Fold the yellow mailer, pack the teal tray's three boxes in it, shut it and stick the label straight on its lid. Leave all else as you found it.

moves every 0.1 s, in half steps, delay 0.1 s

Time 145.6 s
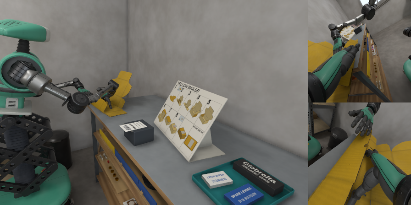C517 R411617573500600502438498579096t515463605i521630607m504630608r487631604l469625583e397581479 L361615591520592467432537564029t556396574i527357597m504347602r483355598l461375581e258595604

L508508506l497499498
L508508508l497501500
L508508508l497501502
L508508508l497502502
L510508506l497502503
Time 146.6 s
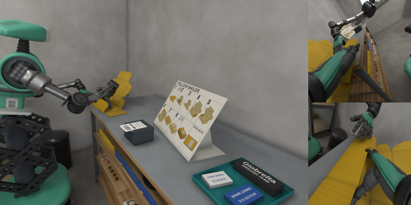C517 R411617573500600503438498579096t515463605i521630607m504630608r487631604l469625583e397581479 L363618593520592467433537564029t556396574i527357597m504347602r483355598l459373579e261596604

L502504501499500502500l497503504
Ll497503504
Ll498504504
Ll498505505
Ll498506506
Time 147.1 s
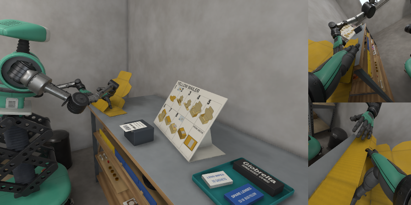C517 R411617573500600503438498579096t515463605i521630607m504630608r487631604l469625583e397581479 L363618593521592467433538564029t556396574i527357597m504347602r483355598l459374581e261596604

L502506501499498504500l498506507
Ll498507507
Ll498505506
Rt500506506 Ll499506506
Rm502484509
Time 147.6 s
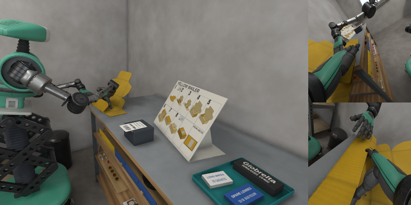C517 R411617573500600503438498579096t514463605i521630607m504630608r487631604l469625583e397581479 L363618593521592467433538564029t556396574i527357597m504347602r483355598l459376584e261596604

Ll499506506
Rt500506505 Ll499506506
Ll499506507
Rm502484508
L499506502
Rm501484507 L496502499l499505505
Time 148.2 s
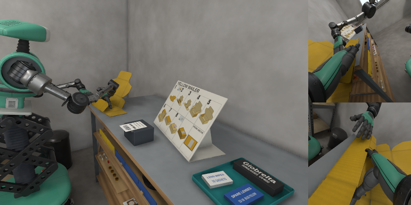C517 R411616573500600503438498579096t515463606i521630607m504630609r487631604l469625583e397581479 L363617593522592467433538564029t556396574i527357597m504347602r483355598l459377585e261596604

L491496498500498506500l499506506
L486490495
Rt500507505 L480488493501498504500
Rm501484507 L471490493501498502500l500501501
L466496496502498499500l500500499
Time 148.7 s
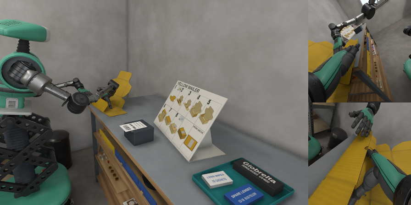C517 R411617573499600503438498579096t515463606i521630607m504630609r487631604l469625583e397581479 L360615591521593468432537564029t556396574i527357597m504347602r483355598l460382590e257595604

Rt500507505 L463500499501500498500l500499499
L462504504503502497500l500499498
L463504508503502497500l500500499
Rm501485506 L462504512501502496500l500500499
L461506516501502496500
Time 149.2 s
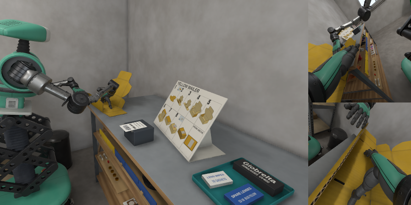C517 R411617573499600503438497579096t515463605i521630607m504630608r487631604l469625583e397581479 L351615591523593471433537565029t556396574i527357597m504347602r483355598l461381589e246592601

L466508521l500496497
L471510524500502500500
Rm501485507 L474510527
Rt499507505 L475510529501502502500
L475512529501504502500
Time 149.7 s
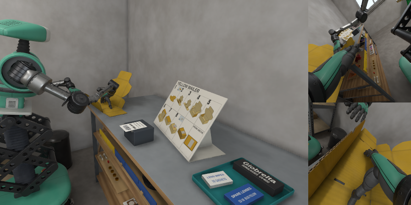C517 R411617573500600502438498579096t515463605i521630607m504630608r487631604l469625583e397581480 L341616596526592471435539566029t556396574i527357597m504347602r483355598l461377586e239590597

L477514531
Rm501485508 L483518531
Rt500506505 L491522529501502502500
L505524528
L519524524
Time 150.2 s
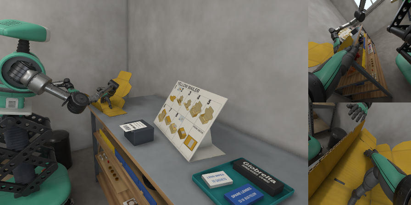C517 R411617573500600502438498579096t515463605i521630607m504630608r487631604l469625583e397581479 L335620604525592471437538567029t556396574i527357597m504347602r483355598l461377586e238589597

L529518524
L533510524
L536502526500500500500
L535498524l499500499
Rm500485508 L537494521
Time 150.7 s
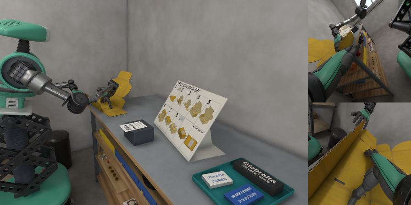C517 R411617573500600502438498579096t515463605i521630607m504630608r487631604l469625583e397581479 L341623610524592471437538568029t556396574i527357597m504347602r483355598l461377586e246591602

L538494519
L540496512r497500500
L542498503r496500500
L542494503
Rm501485508 L541490508r496501500
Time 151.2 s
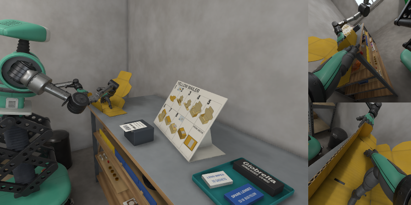C517 R411617573500600503438498578096t515463605i521630607m504630608r487631604l469625583e397581479 L349622613524593471437538568029t556396574i527357597m504347602r485356599l460377585e255592606

L540488510r498499497
L541488508r501499498
L541492500m498498499
L541496489m498498499
Rt500505504 L538500480m498499500
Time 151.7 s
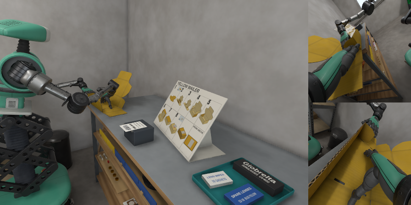C517 R411617573499600503438498578096t515463605i521630607m504630608r487631604l469625583e397581479 L360619615524592471437538568029t556396574i527357597m505348603r481355597l460377585e264592609

L535502474m499499499
L524504473
L513504472m501499498
L505504478
Rm500486508 L502504483
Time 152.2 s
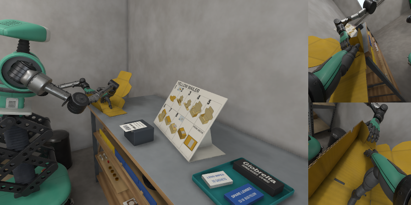C517 R411617573499600503438498578096t515463605i521630607m504630608r487631604l469625583e397581479 L367619608524592471437538568030t556396574i527357597m503346602r482355597l460377585e268594608

Lm500499498
Li500500499m500499498
Lm500498497
hold
L502502499m500497496
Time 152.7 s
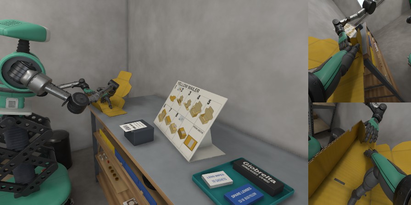C517 R411617573499600503438497578096t515463605i521630607m504630608r487631604l469625583e397581479 L367619606524592471437538567028t556396574i526357597m504349605r482355597l460377585e268595607

Li501499500
Rm501486507
Li501501501
Li501500500
Li501500500
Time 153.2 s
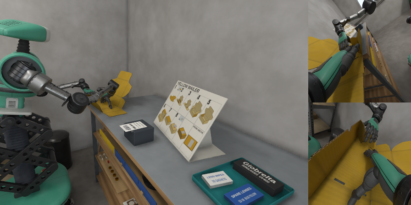C517 R411617573499600503438497578096t515463605i521630607m504630608r487631604l469625583e397581479 L367619606524592471437538567028t556396574i526356596m504349606r482355597l460377585e267595607

Li501501501
hold
Rm500486506 L503502503
L505504503
hold
Rm500487507
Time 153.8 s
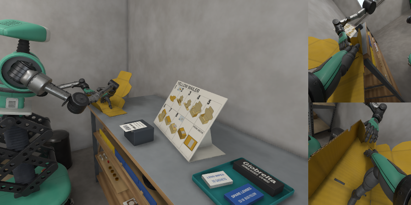C517 R411617573499600503438498578096t515463605i521630607m504630608r487631604l469625583e397581479 L367619606524592471437538567028t556396574i527357597m504349606r482355597l460377585e268595607

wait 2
L498502507
L493502514
L490502523500500500500
Rm501487507 L487502530
L483502538500498500500
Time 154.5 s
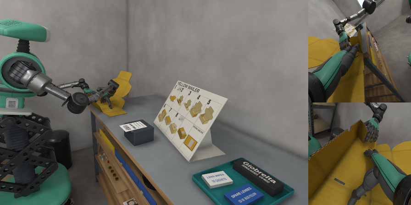C517 R411617573499600503438498578096t515463605i521630607m504630608r487631604l469625583e397581479 L366619608525592471437538567028t556396574i527357597m504349606r482355597l460377585e267594608

L478500543501498498500
L477500545
L480500549500498500500i499500500
L482502548500496500500
L483502548500494500500
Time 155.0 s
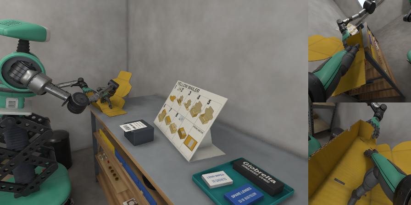C517 R411617573500600503438498578096t515463605i521630607m504630608r487631604l469625583e397581479 L361619618526592471437539567028t556396574i527357597m504349606r482355597l460377585e264592609

L488502549500492500500
L497502552500488500500
L507502552500486500500
L515502550501486502500
L526502545502486501500
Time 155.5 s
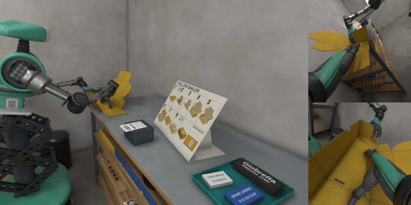C517 R411617573500600503438498578096t515463605i521630607m504630608r487631604l469625583e397581479 L357619631529592473432540562028t556396574i526357597m504349606r482355597l460377585e265590611

L535504540502488499500
L538504536500490500500
Rm500488508 L539502531500492500500
L542502528500492500500
L543502530502492499500
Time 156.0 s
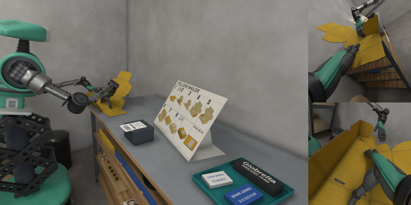C517 R411617573500600503438498578096t515463605i521630607m504630608r487631604l469625583e397581479 L366620642532592477425539554028t556396574i526357597m504349606r482355597l460377585e274589614

L545502530502492499500
L546502525500492500500
Rm500487507 L548504510
L548506496
Rm500487506 L540512479
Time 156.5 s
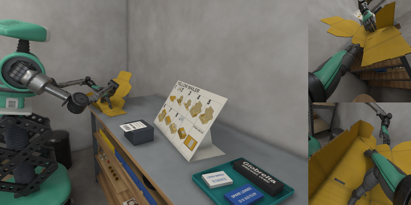C517 R411617573499600503438497578096t515463605i521630607m504630609r487631604l469625583e397581479 L377620648533592478422540549028t556396574i526357597m504349606r482355597l460377585e285586616

L524516471502502501500
L500518467500504500500
L481514466500506500500e463516493
Rm501488506 L469504467
L467494469
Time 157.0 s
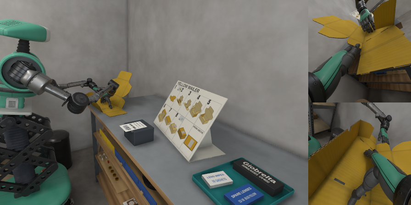C517 R411617573499600503438498578096t515463605i521630607m504630608r487631604l469625583e397581479 L380623641532592478423539551028t556396574i526357597m504349606r482355597l460377585e285589614

L474488470500504500500i501499500
L482488472500508500500i502499499
L493490473498514501500
Rm500488507 L499494473498518501500i503500499
L500494475498520501500i503499498
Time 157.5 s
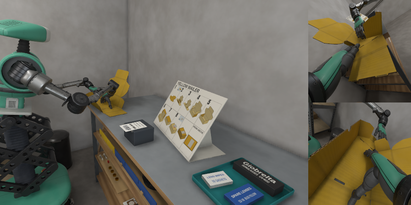C517 R411617573500600502438498578096t515463605i521630607m504630608r487631604l469625583e397581479 L374620633532592478425539554028t556396574i525357598m504349606r482355597l460377585e276591612

L498492478500520500500
L499490482500518500500i502499499
L501492481500518500500
L507498471498512501500i499500501
L513500462498506501500m501496495
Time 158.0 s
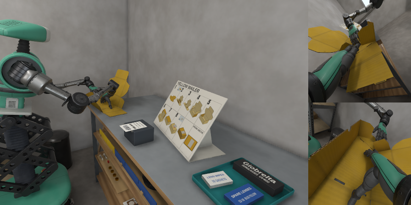C517 R411617573500600503438498578096t515463605i521630607m504630608r487631604l469625583e397581479 L373618626527592472436539567028t556396574i528356596m503350606r482355597l460377585e279590613

Rt500504504 L518502456m502496494
L522504457500502500500m502496494
L526508466m501496494
L529508478m500496493
L528506489m499499499r500501501
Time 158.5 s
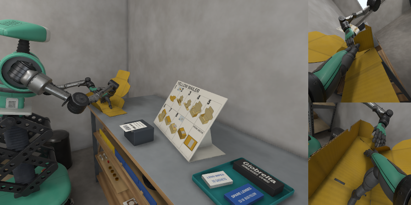C517 R411617573500600502438498578096t515463606i521630607m504630608r487631604l469625583e397581479 L377618617526592471439539568029t556396574i527356597m505348605r482355597l460377585e280592611

L521506494t499500500m499499498
L512506499m499500499r500501502
Lr500500501
Lm500500499
Rm501488507 Lm500500499
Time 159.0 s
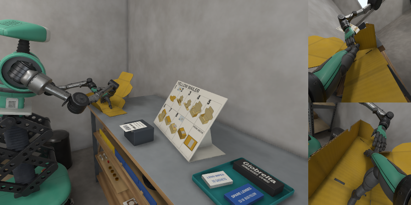C517 R411617573500600502438498578096t515463606i521630607m504630608r487631604l469625583e397581479 L381619614526592471439540568028t555396574i527356597m504350606r482355598l460377585e284593610

Rt500505504 Lm500496495r500499499
hold
hold
hold
L497500511
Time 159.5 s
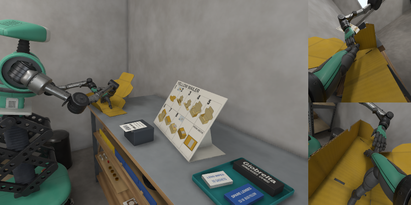C517 R411617573500600502438498578096t515463606i521630607m504630608r487631604l469625583e397581479 L381619614527592471439540568028t555396574i527356597m504350606r482354597l460377585e284593610

L491500521501498502500
L483502529
L476504533501498502500r500500499
L467502542500496500500r500499498
L461500549r500501500
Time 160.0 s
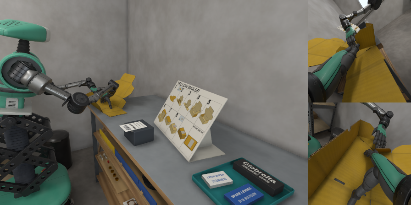C517 R411617573500600502438498578096t515463606i521630607m504631608r487631604l469625583e397581479 L378619618526592471438539568028t555396574i527356597m504350606r483354597l460377585e281592611

L455500551500494500500
L452502547498492501500m500497496
Rm500488507 L449504544498492499500
L447508543498492499500
L446510539498490499500
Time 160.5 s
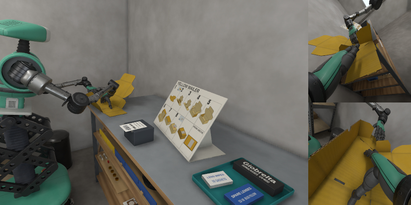C517 R411617573500600502438498578096t515463606i521630607m504630608r487631604l469625583e397581479 L365618631529591472435540564028t555396574i527356597m504350606r483356597l460377585e273590613

L446510539498490499500e457490501
L447512536498490499500
L447512534498490499500
L446518531495492497500
L446522533494492493500
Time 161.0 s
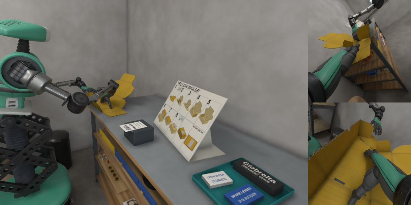C517 R411617573500600502438498578096t515463606i521630607m504630608r487631604l469625583e397581479 L351620640534590473430543557028t555396574i527356597m504350606r483356597l460377585e262589612

L448530532494492493500
L454540529492492494500
L468552519492494492500
L484560510491496490500
L501564498493498489500
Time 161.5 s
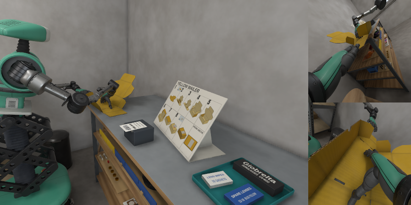C517 R411617573500600502438498578096t515463606i521630607m504630608r487631604l469625583e397581479 L339627647541586471429551550028t555396574i527356597m504350606r483356597l460377585e257590609

L515562486494500491500
L528546474495502495500
L538528463497506497500
L546516455499508498500
L550510452499508498500
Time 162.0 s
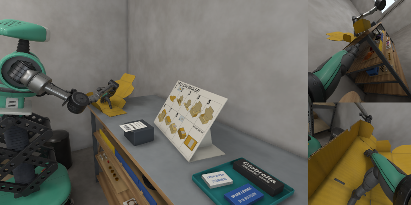C517 R411617573500600502438498578096t515463606i521630607m504630608r487631604l469625583e397581479 L343641642548580465435560546028t555396574i527356597m504350606r483356597l460377585e264595606

L549504456498508499500
L547502457498510499500
L542500462499510498500e516504498
L535498468499508498500
L525496477498506501500
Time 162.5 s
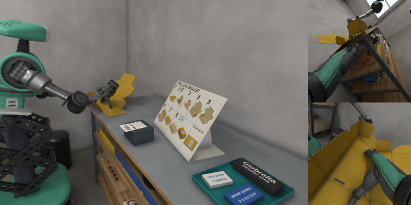C517 R411617573500600502438498578096t515463606i521630607m504631608r487631604l469625583e397581479 L354642630547579461440561551028t555396574i527356597m504350606r483356597l460377585e269598603

L518496483498504501500
L510500491
hold
hold
hold
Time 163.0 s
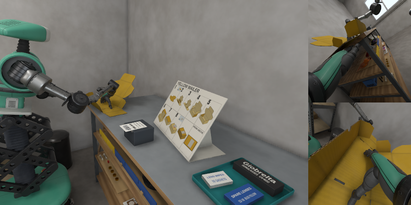C517 R411617573500600502438498578096t515463606i521630607m504630608r487631604l469625583e397581479 L358641626546579459441561553028t555396574i527356597m504350606r483356597l460377585e271598603

L505496503500502500500
L507490504500504500500
L510484506501506502500
L508480506501506502500
L508474506502508501500
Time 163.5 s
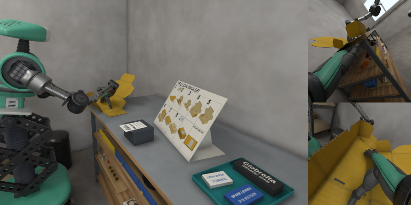C517 R411617573500600502438498578096t515463606i521630607m504630608r487631604l469625583e397581479 L359639627544579458443561555028t555396574i527356597m504350606r483356597l460377585e272598604

L506470507503508503500
L505466505505506505500
L503462503506502507500
L504462499506500509500
L505462497508500508500i500499499
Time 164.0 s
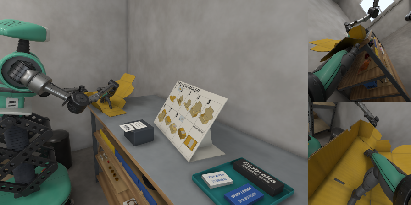C517 R411617573500600502438498578096t515463606i521630607m504630608r487631604l469625583e397581479 L360631628539582459444557560028t555396574i527357598m504350606r483356598l460377585e272595607

L507462494508500508500m500496495
L508464492508500508500m500495494
L512464489506500507500i499499498m500495493
L514466484506500507500i500498497m500494492
L516470481506500507500m500493491
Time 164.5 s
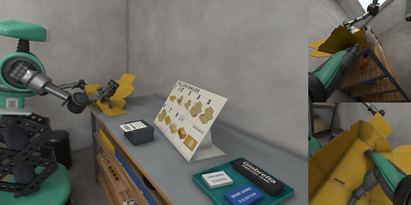C517 R411617573500600502438498578096t515463606i521630607m504630608r487631604l469625583e397581479 L361621626533588466439548564027t555396574i527356597m504351608r483356597l460377585e269593609

L517474479505500505500i500499498m500493490
L519480478503500503500m500493489
L518486481503502503500m501493489
L515492486m501495491
L512496491502500501500m501498494
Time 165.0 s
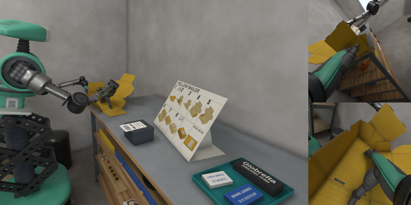C517 R411617573500600502438498578096t515463606i521630607m504630608r487631604l469625583e397581479 L365615621528591470437541566028t555396574i526359600m504347600r483356597l460377585e269592610

Lm500498495
Lm500498496
Lm500497498
hold
Lm500498500
hold
